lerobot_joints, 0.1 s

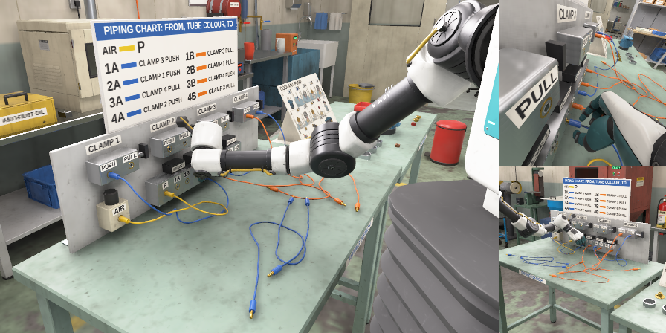R joints 24 34 55 -14 -80 129, 425 -673 61, 34 -30 -89, -67 -74 0, 9, tips 16 29 124, 15 64 125, 6 43 73, -10 40 65, -22 40 58. Torso joints 389. Base. Camera 434 385 528, -12 -92 -38, -99 13 1
{"j1.pos": 24.5, "j2.pos": 34.5, "j3.pos": 55.2, "j4.pos": -13.6, "j5.pos": -80.1, "j6.pos": 129.1, "grip.pos": 10, "thumb_x.pos": 15.5, "thumb_y.pos": 29.4, "thumb_z.pos": 124.3, "index_x.pos": 15.5, "index_y.pos": 64.3, "index_z.pos": 124.9, "middle_x.pos": 6.4, "middle_y.pos": 43.3, "middle_z.pos": 72.7, "ring_x.pos": -9.6, "ring_y.pos": 40.4, "ring_z.pos": 65.1, "little_x.pos": -21.6, "little_y.pos": 39.6, "little_z.pos": 58.1, "t1.pos": 389.4, "forward.pos": 0.0, "left.pos": 0.0, "turn_left.pos": 0.0}

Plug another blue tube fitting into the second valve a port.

{"j1.pos": 22.6, "j2.pos": 34.6, "j3.pos": 57.8, "j4.pos": -13.4, "j5.pos": -82.0, "j6.pos": 131.2, "grip.pos": 10, "thumb_x.pos": 15.5, "thumb_y.pos": 29.3, "thumb_z.pos": 124.4, "index_x.pos": 15.1, "index_y.pos": 64.8, "index_z.pos": 125.0, "middle_x.pos": 6.3, "middle_y.pos": 43.3, "middle_z.pos": 73.6, "ring_x.pos": -9.6, "ring_y.pos": 40.4, "ring_z.pos": 66.2, "little_x.pos": -21.6, "little_y.pos": 38.6, "little_z.pos": 59.7, "t1.pos": 389.4, "forward.pos": 0.0, "left.pos": -0.1, "turn_left.pos": 0.0}
